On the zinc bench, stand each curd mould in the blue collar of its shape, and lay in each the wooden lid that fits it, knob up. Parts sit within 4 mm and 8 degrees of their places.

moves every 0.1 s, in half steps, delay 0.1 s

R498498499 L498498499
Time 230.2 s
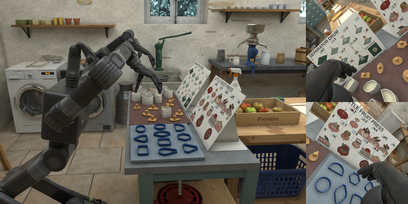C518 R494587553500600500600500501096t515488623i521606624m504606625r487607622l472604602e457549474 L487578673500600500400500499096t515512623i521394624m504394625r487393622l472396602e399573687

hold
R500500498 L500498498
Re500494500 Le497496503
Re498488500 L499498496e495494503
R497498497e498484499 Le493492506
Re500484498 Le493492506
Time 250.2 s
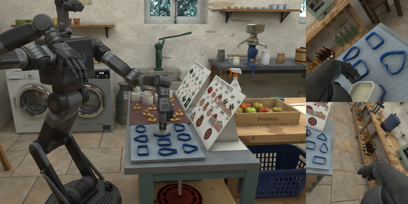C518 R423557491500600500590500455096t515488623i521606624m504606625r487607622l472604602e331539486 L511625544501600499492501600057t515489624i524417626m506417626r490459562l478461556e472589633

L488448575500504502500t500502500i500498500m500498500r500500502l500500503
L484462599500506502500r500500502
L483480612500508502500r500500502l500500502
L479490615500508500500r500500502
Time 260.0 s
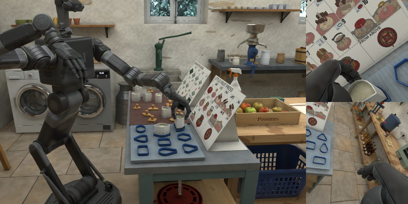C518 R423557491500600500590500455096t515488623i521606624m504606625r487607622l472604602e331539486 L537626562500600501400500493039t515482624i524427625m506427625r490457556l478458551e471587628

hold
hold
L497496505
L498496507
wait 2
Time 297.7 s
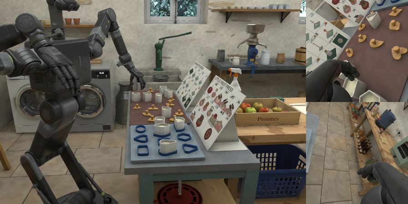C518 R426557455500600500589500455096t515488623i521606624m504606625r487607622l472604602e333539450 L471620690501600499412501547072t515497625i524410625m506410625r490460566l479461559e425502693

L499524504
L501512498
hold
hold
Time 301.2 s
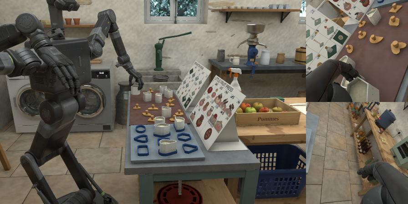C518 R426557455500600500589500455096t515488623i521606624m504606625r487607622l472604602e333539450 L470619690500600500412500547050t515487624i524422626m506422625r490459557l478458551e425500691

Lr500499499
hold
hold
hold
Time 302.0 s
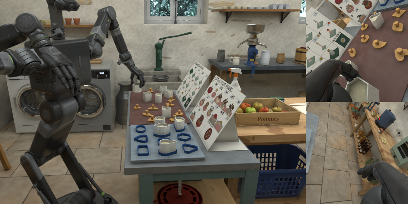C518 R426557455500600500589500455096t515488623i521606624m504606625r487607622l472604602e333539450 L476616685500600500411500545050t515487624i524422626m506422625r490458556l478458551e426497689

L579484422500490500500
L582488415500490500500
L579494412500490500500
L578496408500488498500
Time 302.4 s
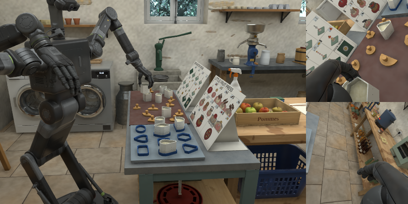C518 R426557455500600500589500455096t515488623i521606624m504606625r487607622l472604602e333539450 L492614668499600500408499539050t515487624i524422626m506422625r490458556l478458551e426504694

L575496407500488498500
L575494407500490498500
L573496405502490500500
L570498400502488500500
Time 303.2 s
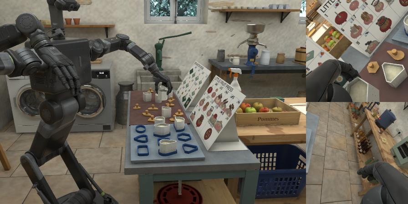C518 R426557455500600500589500455096t515488623i521606624m504606625r487607622l472604602e333539450 L519613628500600499403500523050t515487624i524422626m506422625r490458556l478458551e452547698

L549498391500490500500
L544500390500490500500
L540498389502488500500
L537498385501488498500e577562396
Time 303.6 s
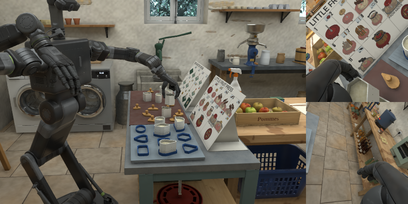C518 R426557455500600500589500455096t515488623i521606624m504606625r487607622l472604602e333539450 L529613606500600499401500516050t515487624i524422626m506422625r490458556l478458551e469566681

L533498384500490498500
L530498383500490498500
L524498384500488500500
L522498383500488500500
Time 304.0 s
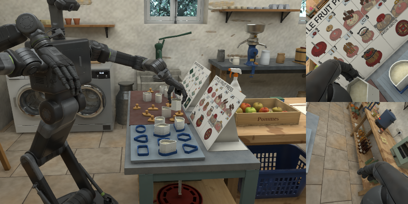C518 R426557455500600500589500455096t515488623i521606624m504606625r487607622l472604602e333539450 L535613582500600499400500508050t515487624i524422626m506422625r490458556l478458551e482575658

L519498386500490498500
L514498385500490498500e527506380
L510500384500490498500e520500375
L508506385500490498500e510496378
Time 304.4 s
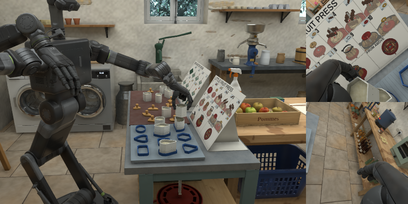C518 R426557455500600500589500455096t515488623i521606624m504606625r487607622l472604602e333539450 L539614555500600500400500499050t515487624i524422626m506422625r490458556l478458551e488577633

L504516392500490498500
L502526401500490498500
L500538426
L498546453498496499500
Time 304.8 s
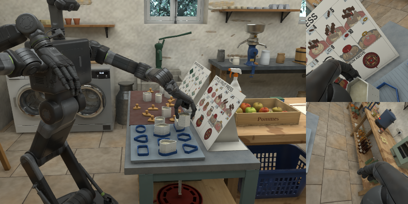C518 R426558454500600500589500455096t515488623i521606624m504606625r487607622l472604602e333539450 L540619537501600500400501494050t515487624i524422626m506422625r490458556l478458551e487577611

L499546480
L499538494
L500520502500500500500
L499506502t500480497m500510497r500499500
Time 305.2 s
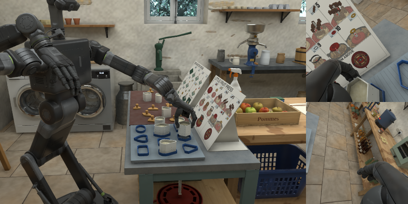C518 R426557455500600500589500455096t515488623i521606624m504606625r487607622l472604602e333539450 L540627534501600499400501493050t515487624i524422626m506422625r490458556l478458551e484581607

hold
hold
hold
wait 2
L498496507
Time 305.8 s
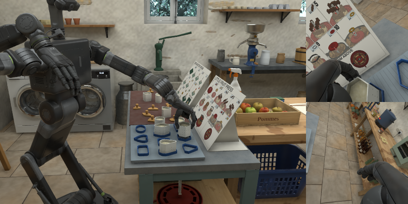C518 R426557455500600500589500455096t515488623i521606624m504606625r487607622l472604602e333539450 L540627534501600500400501493050t514487624i524422626m506422625r490457556l478458551e484581607

hold
hold
hold
hold
L500498500498498500500
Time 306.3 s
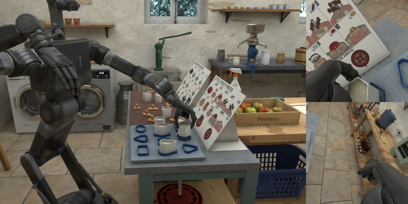C518 R426557455500600500589500455096t515488623i521606624m504606625r487607622l472604602e333539450 L539627534501600500400501493050t514487624i524422626m506422625r490457556l478458551e485581607

L500500498
L500502498498498500500
L500506502
L501512504
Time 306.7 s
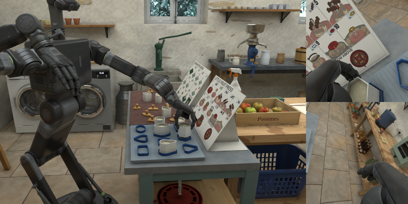C518 R426557455500600500589500455096t515488623i521606624m504606625r487607622l472604602e333539450 L539628534500600499400500491050t514487624i524422626m506422625r490457556l478458551e484581607

L499514504
L499514502
L499512502
L499510502
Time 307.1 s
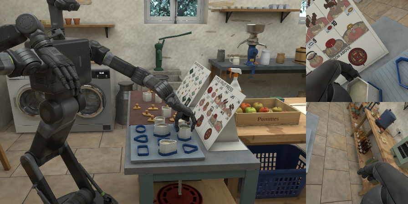C518 R426557455500600500589500455096t515488623i521606624m504606625r487607622l472604602e333539450 L540632534500600499400500491050t514487624i524422626m506422625r490457556l478458551e483582606

L499504502
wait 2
Lt501490499i500505499m500505499
Lt500501500i500501500m500501500
Li500499500m500499500
Lt500501500i500498500m500498500
Lt500501500i500497500m500498500
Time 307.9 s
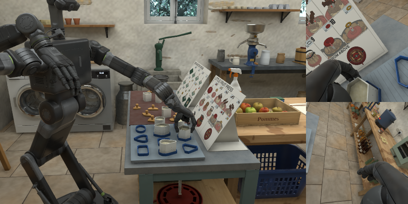C518 R426557455500600500589500455096t515488623i521606624m504606625r487607622l472604602e333539450 L539632534501600499400500491055t514490624i524420625m506420625r490457556l478458551e483583606

Lt500502500i500497500m500497500
Lt500503500i500497500
Lt500501500i500497500m500497500r500501502l500501501
L499488502t500502500i500496500m500496500l501502503
L499468502t501501500r500502506l500501503
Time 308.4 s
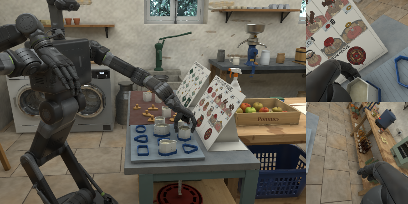C518 R426557455500600500589500455096t515488623i521606624m504606625r487607622l472604602e333539450 L539632534500600499400500491061t514492624i524416626m506416625r490458558l478459553e483583606

L496448517500502498500r500501504l501501505e516480523
L492440543500508500500m500499500l500501504
L486448576500516500500t500502500i500498500m500497500r500500502l500501504
L481464598500522500500r500500502l500500502
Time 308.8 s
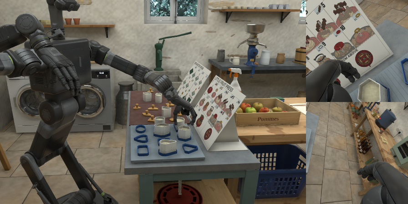C518 R426558455500600500589500455096t515488623i521606624m504606625r487607622l472604602e333539450 L538621541501600499400501497064t515493624i524414626m506414625r490459562l478461558e487580617

L476480611500526502500i500498500r500500502l501500502
L475490614500526502500r500500502
L475496614500526502500e482486634
L473498614500526502500r500501501
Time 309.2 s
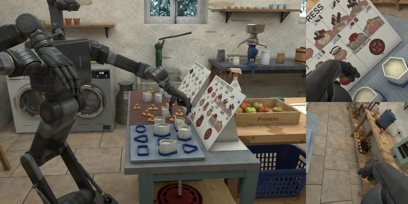C518 R426557455500600500589500455096t515488623i521606624m504606625r487607622l472604602e333539450 L533619564501600499401501515068t515495624i524412626m506412625r490459565l479461560e485579644

L471498615500528502500r500501501
L469500615500528502500
L471498615500526500500
L471498615500526500500
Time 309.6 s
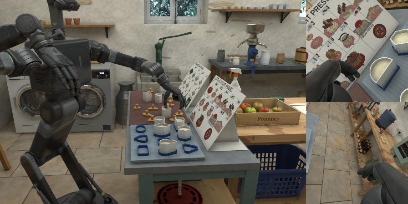C518 R426557455500600500589500455096t515488623i521606624m504606625r487607622l472604602e333539450 L528619587501600499406501533068t515495624i524412626m506412625r490460566l479461560e476573670

L470498611500526502500
L468500609500526502500
L466498612500526500500
L466498612500526500500
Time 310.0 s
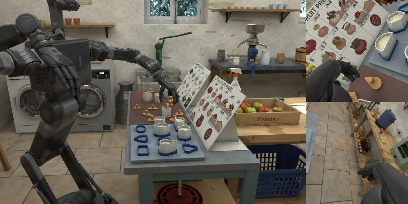C518 R426557455500600500589500455096t515488623i521606624m504606625r487607622l472604602e333539450 L521619609501600499414501550068t515495624i524412626m506412625r490460566l479461560e462559690

L466500610500526502500
L464500610500526502500
L465500606500526502500
L466500603500526502500e437430522
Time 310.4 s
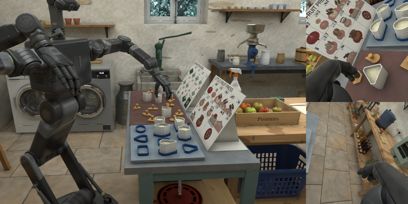C518 R426557455500600500589500455096t515488623i521606624m504606625r487607622l472604602e333539450 L514619632500600500424500565068t515495624i524412626m506412625r490460566l479461560e446541700

L467500599500524500500e440452517
L466498601500524500500e435472519
L463498606500526500500e431490520
L459498605500528500500e434502517
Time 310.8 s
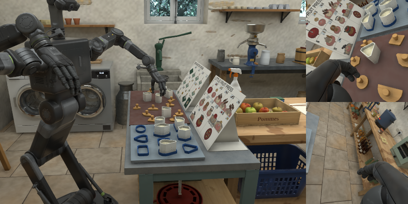C518 R426557455500600500589500455096t515488623i521606624m504606625r487607622l472604602e333539450 L506619653500600500436500577068t515495624i524412626m506412625r490460566l479461560e433533704

L458500603500528500500e440508515
L458500603500528502500
L459500601500528502500
L460504597500526502500
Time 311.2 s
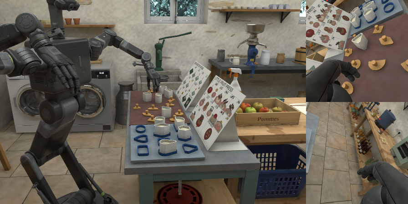C518 R426557455500600500589500455096t515488623i521606624m504606625r487607622l472604602e333539450 L496619677500600499454501589068t515495624i524412626m506412625r490460566l479461560e422535707

L462506588502522500500
L469508572502518500500
L476514553500514502500
L489524530500510502500
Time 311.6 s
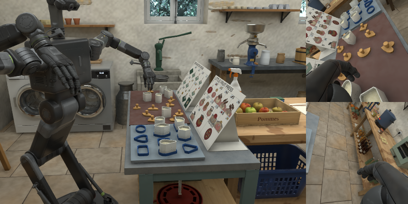C518 R426557456500600500589500455096t515488623i521606624m504606625r487607622l472604602e333539450 L491621690500600499464501593068t515495624i524412626m506412625r490460566l479461560e418538707

L498526509
hold
hold
hold
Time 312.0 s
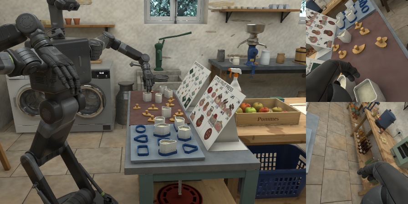C518 R426557455500600500589500455096t515488623i521606624m504606625r487607622l472604602e333539450 L490624692500600499466500594068t515495624i524412626m506412625r490460566l479461560e419539707

hold
hold
L503500495
L504500493
hold
